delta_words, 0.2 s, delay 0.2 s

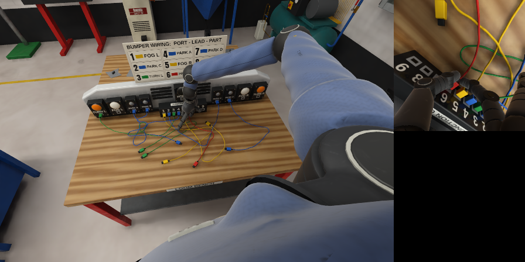R -46 855 774, -3 98 22, -66 14 -74, 56, tips 0 -10 176, 15 126 155, -15 12 178. Base. Head -30 53. Camera 1752, 0 80 60, 100 0 0

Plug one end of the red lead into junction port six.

R left 3 up 2 away 12 tipaway 0 open 7t500490503m500495499 B500500500
